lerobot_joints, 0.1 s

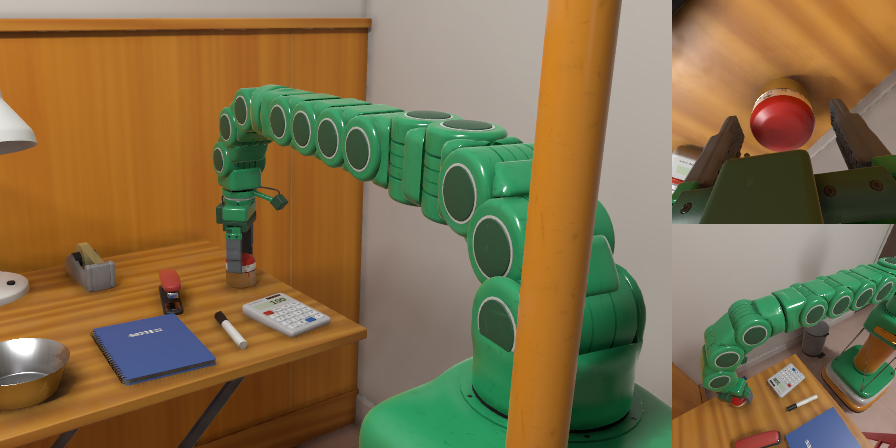R joints 12 30 -4 1 0 30 -52, 907 -102 54, 0 0 -100, 73 -68 0, 89. Camera -405 638 584, 77 -58 -29, -60 -80 2
{"j1.pos": 12.2, "j2.pos": 29.5, "j3.pos": -3.7, "j4.pos": 0.6, "j5.pos": 0.3, "j6.pos": 29.7, "j7.pos": -51.8, "grip.pos": 95}

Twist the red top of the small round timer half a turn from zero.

{"j1.pos": 12.2, "j2.pos": 29.5, "j3.pos": -3.7, "j4.pos": 0.7, "j5.pos": 0.3, "j6.pos": 29.4, "j7.pos": -51.8, "grip.pos": 95}
